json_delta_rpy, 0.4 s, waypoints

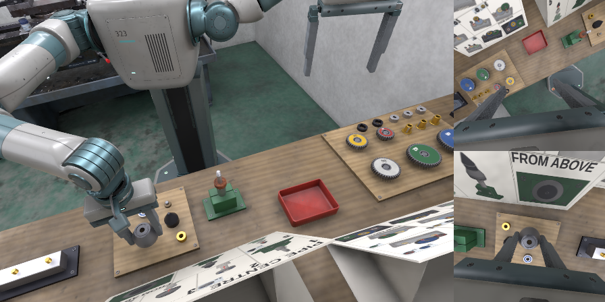R 640 55 73, -1 0 -100, 33 -94 0, 56. L 378 516 326, 0 0 -100, 0 -100 0, 128. Base. Camera 917 305 644, -68 -8 -73, -2 100 -8

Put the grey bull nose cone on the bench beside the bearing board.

{"right": {"position": {"x": 8.1, "y": -13.6, "z": -46.6}, "rotation": {"roll": -0.1, "pitch": -0.2, "yaw": 0.0}, "grip": 0.36}, "left": {"position": {"x": -0.3, "y": 0.5, "z": -0.1}}, "base": {"forward": 0.1, "left": 0.1, "turn_left": 0.0}}
